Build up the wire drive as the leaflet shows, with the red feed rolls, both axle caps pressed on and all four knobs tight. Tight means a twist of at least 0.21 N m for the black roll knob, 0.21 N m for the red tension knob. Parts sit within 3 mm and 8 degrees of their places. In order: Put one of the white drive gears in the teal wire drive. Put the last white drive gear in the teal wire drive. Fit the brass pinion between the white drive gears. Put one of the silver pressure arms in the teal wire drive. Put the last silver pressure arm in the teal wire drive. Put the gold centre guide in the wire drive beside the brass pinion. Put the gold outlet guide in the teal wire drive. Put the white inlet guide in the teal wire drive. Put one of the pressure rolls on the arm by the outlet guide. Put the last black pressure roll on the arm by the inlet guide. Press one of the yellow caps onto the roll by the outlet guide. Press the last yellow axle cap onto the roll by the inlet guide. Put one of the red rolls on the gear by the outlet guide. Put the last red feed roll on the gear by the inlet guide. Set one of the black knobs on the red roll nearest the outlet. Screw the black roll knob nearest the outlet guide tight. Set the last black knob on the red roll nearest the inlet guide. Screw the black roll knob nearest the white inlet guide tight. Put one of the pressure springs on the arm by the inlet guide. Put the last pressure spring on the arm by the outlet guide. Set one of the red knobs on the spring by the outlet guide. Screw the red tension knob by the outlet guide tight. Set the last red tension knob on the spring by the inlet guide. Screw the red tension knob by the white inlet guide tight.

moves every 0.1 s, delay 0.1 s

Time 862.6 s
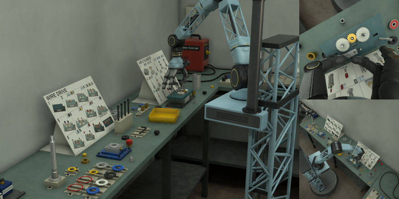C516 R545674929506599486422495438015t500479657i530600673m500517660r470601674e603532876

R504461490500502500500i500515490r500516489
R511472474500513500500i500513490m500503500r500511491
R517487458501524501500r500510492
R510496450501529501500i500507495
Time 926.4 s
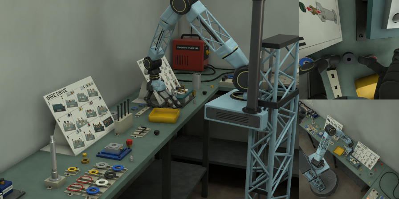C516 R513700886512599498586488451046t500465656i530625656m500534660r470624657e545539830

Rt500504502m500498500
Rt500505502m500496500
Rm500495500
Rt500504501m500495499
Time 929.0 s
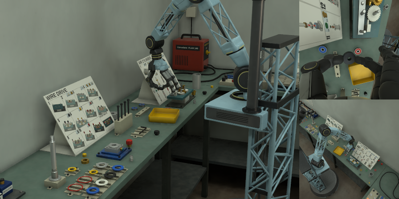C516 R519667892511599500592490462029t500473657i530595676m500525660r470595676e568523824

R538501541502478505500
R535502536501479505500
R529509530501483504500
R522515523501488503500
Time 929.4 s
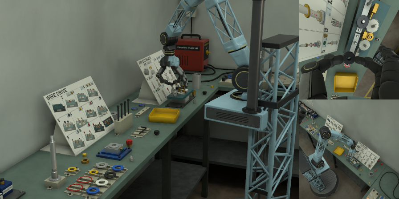C516 R534668909502600504600498493029t500473657i530595676m500525660r470595676e577521834

R511516512500493501500
R504513503
R500507500501500500500
R501502500
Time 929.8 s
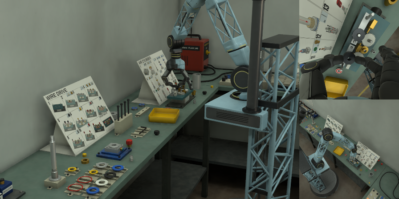C516 R539674913500600504600500502029t500473657i530595676m500525660r470595676e576523838

R501499500
hold
hold
hold
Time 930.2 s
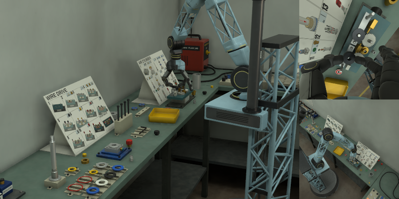C516 R539674913500600504600500502029t500473657i530595676m500525660r470595676e576523838

R498499499502498495500
R497498498505496491500
R495499497506496490500
R497500498505496491500e484505489
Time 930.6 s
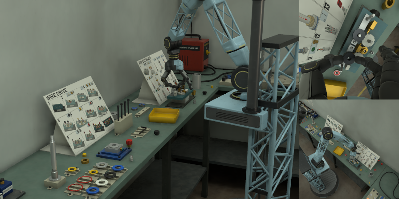C516 R538674913508599509600492505029t500473657i530595676m500525660r470595676e572523835

R499501500503498494500
hold
hold
hold
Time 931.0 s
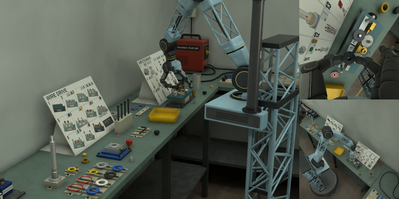C516 R538674913515598513599484507029t500473657i530595676m500525660r470595676e568525832

hold
R500503500
R501506500500500499500
R501508500
R500506500
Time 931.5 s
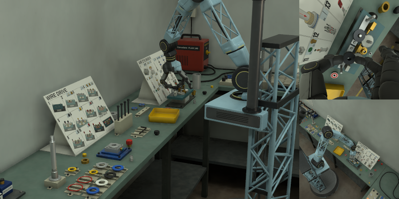C516 R538676913515598513598484507029t500473657i530595676m500525660r470595676e566526833

R500503500
hold
hold
R500503500
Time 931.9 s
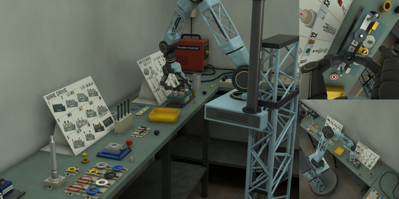C516 R538677913515598513598483507029t500473657i530595676m500525660r470595676e565526833

R500506500
R500508500
R500507500t500506497m500490496
R500504500t500502499m500496499
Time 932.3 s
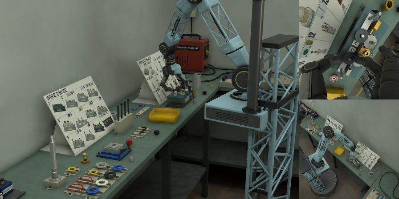C516 R538681913516598513598483507029t500473657i530595676m500525660r470595676e564528835

Rt500499500m500501500
hold
Rt500498500m500501500
Rt500498500m500502500
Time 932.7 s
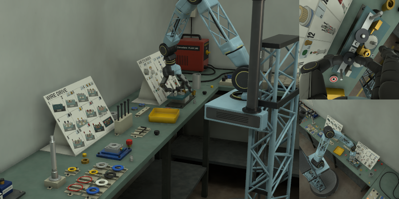C516 R538681913516598513598483507031t500472657i530595676m500526660r470595676e563528835

Rt500497500m500503500
Rt500498500
R500499500i500511494r500511494
R500494500i500519489r500517491
R501487501t500503501i500528482m500498500r500528481
R505479505499501501500t500501500m500499499
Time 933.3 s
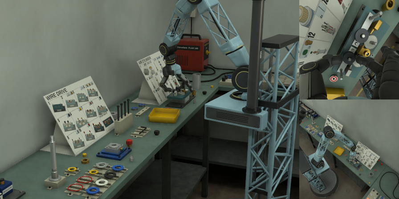C516 R538679913515598513598483507036t500469657i530608669m500529661r470607670e565527834

R510473513499502501500t500503500i500509493m500495498r500511491
R521476527499504501500t500501500i500503497m500498499r500505496
R529483538498506502500t500499500m500499500
R535491546498507502500t500503499i500502498m500495499r500498502
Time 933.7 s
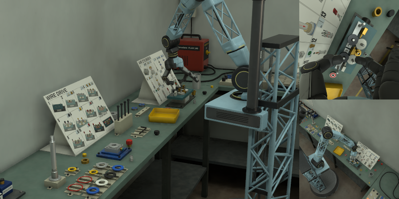C516 R544669921514598511599485503031t500471658i530621661m500525659r470624658e572524837

R537496549498508502500t500501500i500504496m500500501r500501500
R537498548499508503500m500499500
R538499549499507503500t500504499i500503498m500495498r500498502
R539500549499507503500t500501501i500505496m500500501r500500499e510512537
